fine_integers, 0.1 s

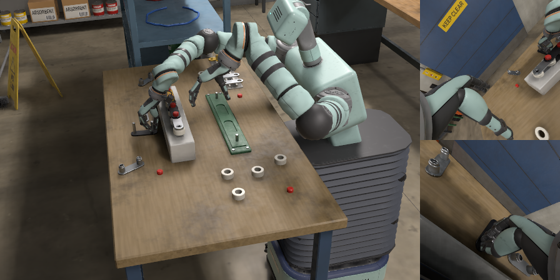R 674 -47 23, -19 2 -98, 98 -11 -19, 2, tips 13 31 105, 21 45 106, 5 47 105. L 516 261 267, 0 0 -100, -100 0 0, 81, tips 13 10 103, 18 -89 104, 3 -90 105. Base. Camera 729 1522 936, -14 -84 -53, -98 19 -4
67399,-4660,2295,-22338,-19918,1910,200,1290,3132,10463,2057,4493,10605,487,4691,10472,51578,26089,26749,22204,-22182,-9,8060,1270,1032,10331,1783,-8904,10426,341,-8953,10525,0,0,0

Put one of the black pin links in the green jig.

67471,-4631,4821,-22331,-19915,1915,0,1374,3952,10183,1931,4121,10431,475,4399,10328,51594,26071,26751,22214,-22193,-6,8060,1270,1032,10331,1783,-8904,10426,341,-8953,10525,0,0,0
